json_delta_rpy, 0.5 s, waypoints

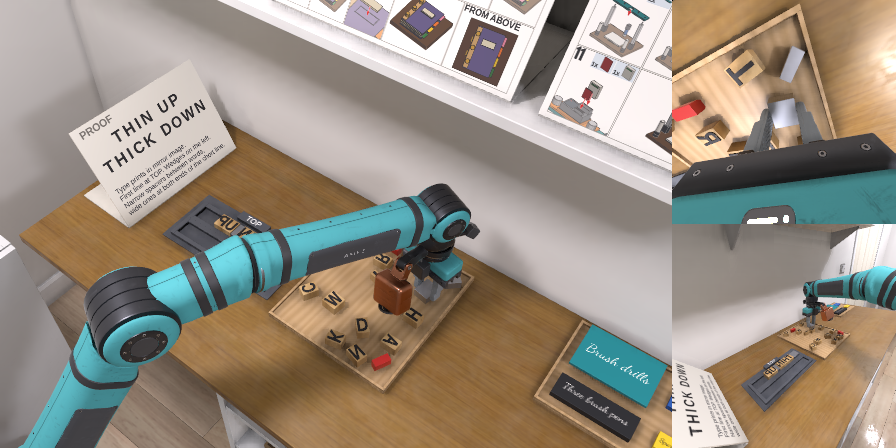R 808 -453 31, 0 0 -100, -29 -96 0, 33. Base. Camera 13 -717 1137, 57 34 -75, 52 -85 1

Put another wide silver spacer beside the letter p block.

{"arm": {"position": {"x": -0.8, "y": 4.0, "z": 23.2}, "rotation": {"roll": -0.1, "pitch": -0.1, "yaw": 0.0}, "grip": 0.26}, "base": {"forward": -0.2, "left": 0.0, "turn_left": 0.0}}
